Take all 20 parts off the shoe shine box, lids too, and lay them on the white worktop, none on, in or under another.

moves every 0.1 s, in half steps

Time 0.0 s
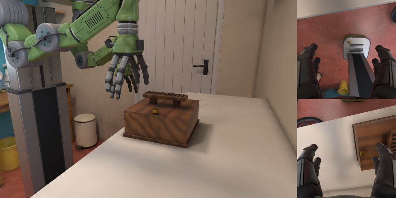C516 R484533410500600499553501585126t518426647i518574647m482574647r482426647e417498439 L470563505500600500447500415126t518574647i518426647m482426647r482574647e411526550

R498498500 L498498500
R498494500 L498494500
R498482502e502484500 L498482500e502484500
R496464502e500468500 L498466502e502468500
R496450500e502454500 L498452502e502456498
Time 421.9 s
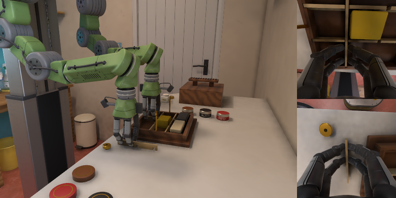C516 R481580407500600500531500595000t519492646i518509646m482509646r482493646e408521433 L503576455500600500468500405005t518509647i518487646m482488646r482510647e448511510

Lt500495500i500504500m500504500r500494500
Lt500500499i500504500m500505500
Lt500497498i500504498m500504498r500496497
Lt500493497i500509496m500509496r500491495
Lt500489495i500512494m500513493r500486492
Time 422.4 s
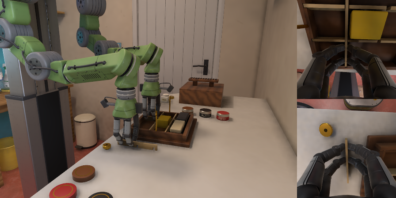C516 R481580407500600500531500595000t519492646i518509646m482509646r482493646e408521433 L503576455500600500468500405001t518507647i518490646m482490646r482507647e448511510

Lr500486494
Rt500507497i500490496m500489496r500511495 Lm500512495r500487494
Rt500503498i500496498m500495498r500505498 Lt500491496
Rt500499500i500501500m500501500r500499500 L499496503
Rt500499500i500501500r500499500 L499492503
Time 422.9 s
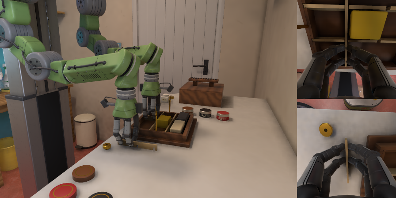C516 R481580407500600500531500595003t519491646i518510647m482510647r482492647e408521433 L503576455500600500468500405000t518506646i518490646m482491646r482507646e448511510

R498498501t500498500i500501500m500502500r500499500 L499492503
R498496501t500498500i500502500m500502500r500498500 L498490501
R497490503t500496500i500504500m500504500r500495500 L498486501
R497488503t500491500i500509500m500509500r500489500 L496486502
R499486503m500507500 L497488503
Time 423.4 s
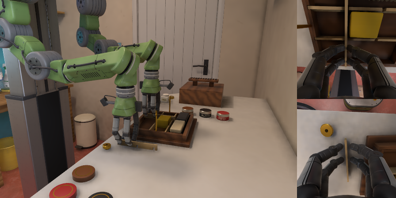C516 R481579407500600500531500595017t519484646i518516647m482517647r482484647e408521433 L503573455500600500468500405000t518506646i518490646m482490646r482507646e447510510

R500486500 L499488503
R500488500t500498500m500502500 L501486502
R498490501 L499488503
R498488501 L499488503
R498486501 L498488501
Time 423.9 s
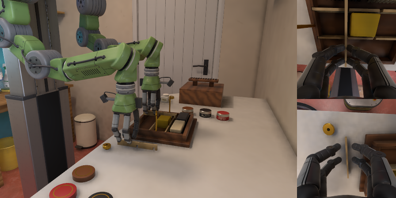C516 R481575407500600500531500595023t519480646i518520647m482520647r482480647e408520433 L503570455500600500468500405000t518506646i518490646m482490646r482507646e447509511

R499486503 L499488498
R499490503 L499492498
hold
hold
Rt500498500i500502500m500502500r500499500 L499478503
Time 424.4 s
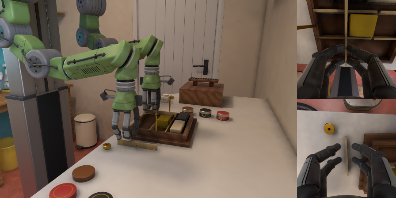C516 R481574407500600500531500595024t519480646i518520647m482520647r482480647e409519433 L503569455500600500468500405000t518506646i518490646m482490646r482507646e448508510

R498496501t500492500i500508500m500507500r500493500 L499454503
R498476501t500487500i500513500m500512500r500488500 L499430503
R498454501t500484500i500516500m500516500r500484500 L500418506
R497432503t500483500i500517500m500518500r500482500e506486498 L508422525e508472503
R497418508t500486500i500515500m500516500r500484500e506492498 L517440547e505490513
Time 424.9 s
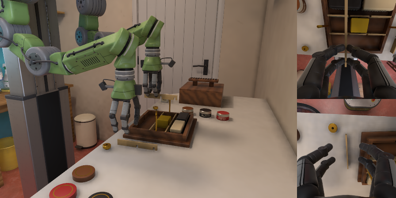C516 R481563407500600499531500595064t519459647i518539647m482540647r482461647e409517433 L504550458501600500468500405000t518506646i518490646m482490646r482507646e448501511

R507414517 L521468567
R522422528r500495499 L525490583e497508529
R542446543 L529498587e499518529
R555470555e544458506 L531500587e502514514
R564490562i500501500 L532506582
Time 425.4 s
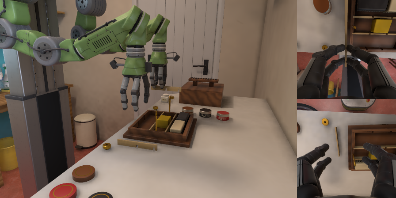C516 R491549417499600499531501595077t519453646i518546647m482547647r482453646e417509433 L512547479500600500468500405000t518506646i518490646m482490646r482507646e447504518

R567496563 L529514577
R566500566 L518544555
R564496567 L507566532
R561498566 L499582513
R558506563 L497584503
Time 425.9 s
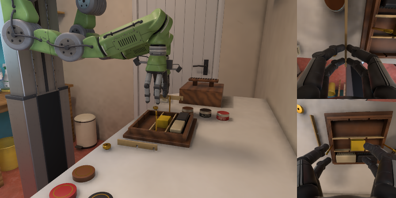C516 R508549435499600499531501595077t519453646i518547647m482547647r482453646e432506437 L516563490500600500468500405000t518506646i518490646m482490646r482507646e446511522

R549526556 L497576499
R536548546 L496564500
R518560527 L496546500
R503560512 L496532500
R496550502 L497516497
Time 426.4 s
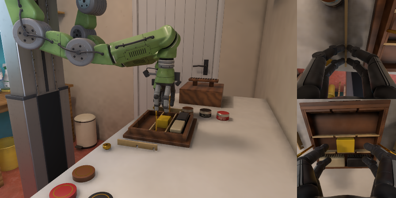C516 R515562443499600499531501595077t519453646i518547647m482547647r482453646e439510441 L515577490500600500468500405000t518506646i518490646m482490646r482507646e445517523

R495536498
R495520498
hold
hold
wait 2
R497498499
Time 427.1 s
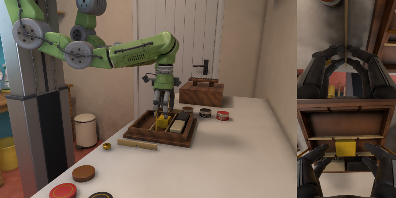C516 R515566443500600500531500595077t519453646i518547647m482547647r482453646e438512441 L516577490500600500468500405000t518506646i518490646m482490646r482507646e445517523

R497498497 L496498500
hold
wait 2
L497500499
L500502500
Lt500492496i500513494m500513494r500488495
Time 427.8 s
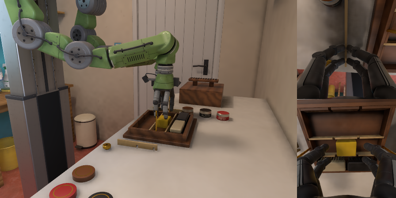C516 R515566443500600500531500595077t519453646i518547647m482547647r482453646e437512441 L515578490500600500468500405000t518506646i518490646m482490646r482507646e445517523

L498502501e504508498
Re502494499 L498502501e502510499
L498502501
L500500500
L496504502
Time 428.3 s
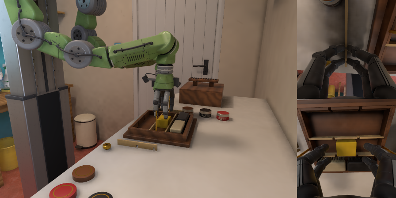C516 R515566443500600500531500595077t519453646i518547647m482547647r482453646e437512441 L516579490500600500468500405000t518506646i518490646m482491646r482507647e445518523

L498504501
L497504499
L497504499
L497504499
L498504501
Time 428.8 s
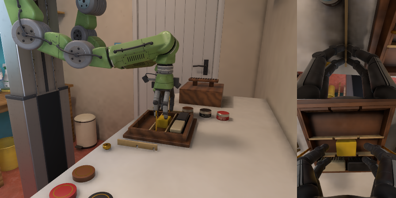C516 R515566443500600500531500595077t519453646i518547647m482547647r482453646e437512441 L516580490500600500468500405000t518506646i518490646m482491646r482507647e445519523

L498498501
hold
hold
hold
hold
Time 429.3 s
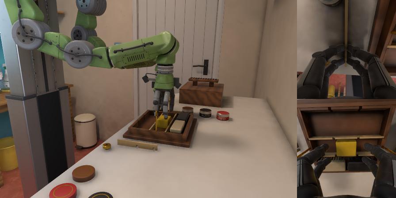C516 R515566443500600500531500595077t519453646i518547647m482547647r482453646e437512441 L516580490500600500468500405000t518506646i518490646m482491646r482507647e445519523

hold
R496500500
R496504500
R497508499
R497510499
R497510499
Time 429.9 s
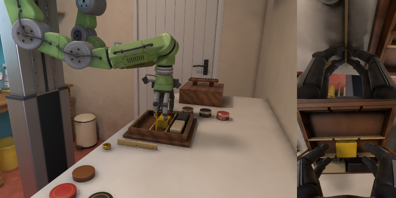C516 R514568443500600500531500595077t519453646i518547647m482547647r482453646e437512440 L516580490500600500468500405000t518506646i518490646m482491646r482507647e445519523

R497512499
R497510499
R497510499
R497510499
R497510499
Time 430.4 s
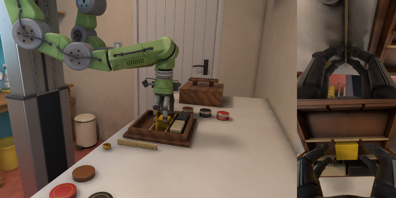C516 R514571442500600500531500595077t519453646i518547647m482547647r482453646e437514440 L516580490500600500468500405000t518506646i518490646m482491646r482507647e445519523

R497510499
R497512499
R497510499
hold
hold
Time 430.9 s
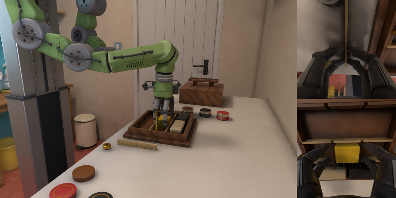C516 R514573442500600500531500595077t519453646i518547647m482547647r482453646e437514440 L516580490500600500468500405000t518506646i518490646m482491646r482507647e445519523

R498498501t500502500i500499500m500499500r500502500
Rt500505500i500495500m500495500r500505500
Rr500506500
Rt500505500i500495500m500495500r500505500
Rt500505500i500495500m500495500r500505500
Rt500505500i500495500m500495500r500505500
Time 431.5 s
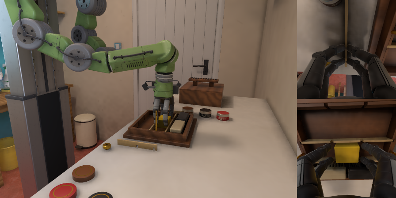C516 R514573442500600500531500595065t519460646i518541647m482541647r482460646e437514440 L516580490500600500468500405000t518506646i518490646m482491646r482507647e445519523

Rt500505500i500495500m500495500r500505500
Rt500505500i500495500m500495500r500505500
Rt500505500i500495500m500495500r500505500
Rt500505500i500495500m500495500r500505500
Rt499500500i500499500m500499500r500501500
Rt500504499i500494499m500494499r500505499
Rt500508498i500488497m500488497r500511498
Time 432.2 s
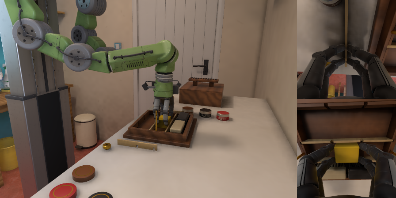C516 R514573442500600500531500595054t518466647i518536647m482536647r482466647e437514440 L516580490500600500468500405000t518506646i518490646m482491646r482507647e445519523

Ri500488498m500489498
hold
Rt500507499 Lt500493497i500510496m500511495r500489495
R498496501 Lt500497499i500504498m500505498r500495498
R498492501i500490498 Lt500501500i500499500m500499500r500501500
R497486499 Lt500501500i500499500m500499500
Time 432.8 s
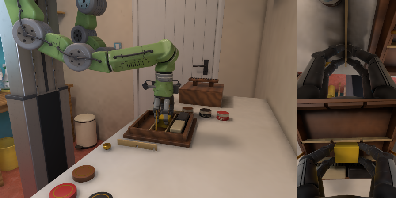C516 R515573442500600500531501595052t519467646i518534647m482534646r482467646e437514440 L516580490500600500468500405003t518508647i518489646m482489646r482508647e445519523

R497480499 Lt500502500i500499500m500499500r500502500
R497476499 L498492501t500502500i500498500m500498500r500502500
R497472499 L498482501t500505500i500496500m500496500r500505500
R496468500 L498470501t500510500i500490500m500490500r500511500
R496466502 L497462499t500509500i500492500m500493500
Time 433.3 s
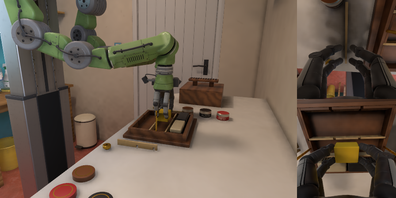C516 R514566442500600500531500595052t519467646i518534646m482534646r482467646e437512440 L516575490500600500468500405018t518516647i518482646m482483646r482516647e445518523

R496476502 L497470499i500496500
R498488501
Lt500501500
hold
R497498499 Lt500502500i500499501m500498501r500501500
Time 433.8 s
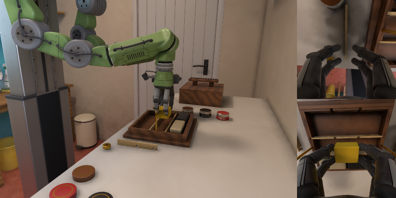C516 R514564442500600500531500595052t519467646i518534646m482534646r482467646e437511440 L516573490500600500468500405024t518520647i518480646m482480646r482520647e445516523

R497482499 L497484499500504500500t500507500i500493501m500493501r500507500
R497460499 L499464498500510500500t500512500i500488500m500488500r500512500
R499434498 L499440498500518500500i500490500
R498416494 L501422497500524500500
R489418479 L504418490500528500500
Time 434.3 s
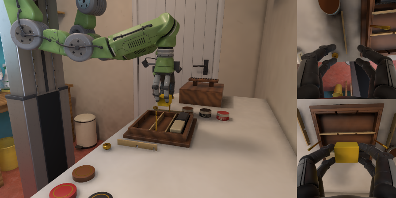C516 R514549441500600500531500595052t519467646i518534646m482534646r482467646e438506440 L516559489501600500455500411047t518532647i518469647m482469647r482532647e446512522

R478436457 L507426480501530502500
R469462435 L509444475501532502500
R463484420 L510464472500534500500
R461496415 L511480469500534500500
R461500415 L512490467500534500500e528500478
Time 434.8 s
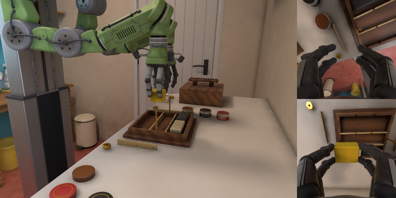C516 R506542422500600500531500595052t519467646i518534646m482534646r482467646e433502434 L519548482500600500430500429048t518532647i518468647m482468647r482532647e452505518

R461502415498500501500e473496472 L513492464500536500500
R459504415 L515494462500536500500
R458504418 L516494461499534498500
R458508420 L517500463499534498500
R460510419 L516498461499534498500
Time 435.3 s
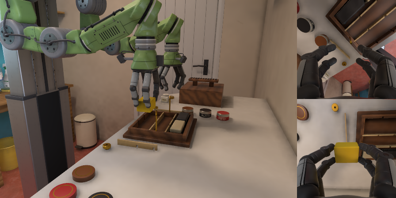C516 R496544400500600500531500595052t519467646i518534646m482534646r482467646e426502427 L524548471500600500411500455048t518532647i518468647m482468647r482532647e459505512

R462516418e494502485 L516496461500534500500e528504473
R466522421 L515496462500534500500
R466524423 L513496462497536499500
R467526425 L515496462497536499500
R466528427 L515498463500534500500
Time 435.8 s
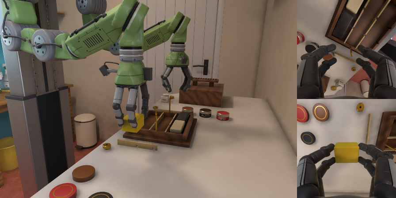C516 R487550379500600500531500595052t519467646i518534646m482534646r482467646e423504419 L528547460500600500401500486048t518532647i518468647m482468647r482532647e466504504

R463528426 L515498462500534500500
R463528425 L514496460497534499500
R472542436 L513502462497534499500
R484560450 L512510467499534498500
R492568471 L511528474499532498500
